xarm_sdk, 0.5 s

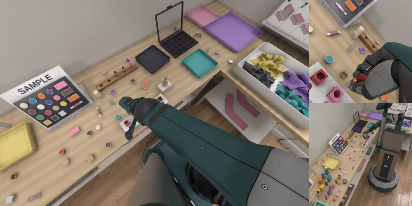R -17 402 115, 0 0 -100, -15 99 0, 6, tips 15 37 124, 21 60 125, 3 56 125. Base. Head 52 69. Camera -25 217 606, 23 28 -93, 78 -62 0
arm.set_servo_cartesian([-17.2, 402.4, 114.5, -179.9, 0.0, -171.2])
arm.set_gripper_position(53)
arm.move_thumb(15.3, 37.1, 123.8)
arm.move_index(21.0, 59.8, 125.1)
arm.move_middle(3.3, 56.4, 125.0)
base.move(0.0, 0.0, 0.0)
head.move(51.5, 68.7)

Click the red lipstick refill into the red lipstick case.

arm.set_servo_cartesian([-18.0, 396.8, 115.4, -180.0, 0.1, -170.8])
arm.set_gripper_position(0)
arm.move_thumb(16.6, 57.1, 115.9)
arm.move_index(20.0, 44.8, 119.1)
arm.move_middle(4.1, 49.8, 122.1)
base.move(0.0, 0.0, 0.2)
